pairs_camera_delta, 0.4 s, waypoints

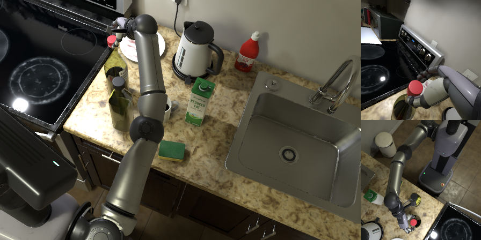R -218 -265 1094, -54 46 70, -14 -88 46, 45, tips 13 10 105, 20 68 105, 5 68 105, -8 34 55. Camera 2091, 9 -47 -88

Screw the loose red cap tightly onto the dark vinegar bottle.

position x=+1 y=-1 z=+1 rotation rx=+0.0 ry=+0.0 rz=+0.0 grip=-14 thumb thumb_x=+0 thumb_y=+7 thumb_z=+0 index index_x=+0 index_y=-8 index_z=+0 middle middle_x=+0 middle_y=-7 middle_z=+0 ring ring_x=+0 ring_y=+0 ring_z=+0
